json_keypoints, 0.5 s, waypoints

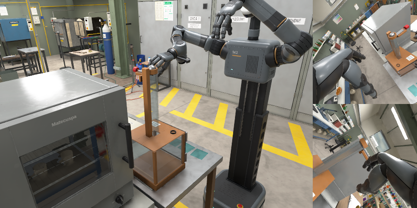R 652 -251 1383, 57 -25 -78, 82 25 52, 55, tips 17 11 123, 27 82 124, 6 82 124, -16 82 121. L 568 82 1596, 0 0 -100, -100 0 0, 96, tips 17 13 122, 29 -106 124, 6 -107 125, -18 -107 121. Camera 1485 592 1725, -64 -65 -41, -70 71 -3
{"right": {"points": [583.4, -220.1, 1476.5, 621.3, -260.1, 1363.5, 682.6, -241.0, 1402.2], "thumb": [16.7, 10.7, 123.3], "index": [26.8, 82.1, 124.2], "middle": [5.6, 82.2, 124.3], "ring": [-15.7, 82.2, 120.9]}, "left": {"points": [567.7, 81.9, 1715.6, 509.6, 81.9, 1595.6, 625.6, 81.9, 1595.5], "thumb": [16.8, 12.6, 122.0], "index": [29.1, -105.9, 123.5], "middle": [5.6, -106.9, 124.6], "ring": [-18.0, -107.0, 121.0]}}

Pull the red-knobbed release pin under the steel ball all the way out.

{"right": {"points": [683.2, -285.9, 1582.6, 693.4, -274.1, 1457.8, 762.7, -271.0, 1486.3], "thumb": [16.6, 10.5, 123.3], "index": [27.1, 81.9, 124.0], "middle": [5.6, 82.3, 124.3], "ring": [-15.7, 81.5, 120.8]}, "left": {"points": [568.1, 82.1, 1715.5, 510.0, 82.0, 1595.6, 626.0, 82.0, 1595.4]}}
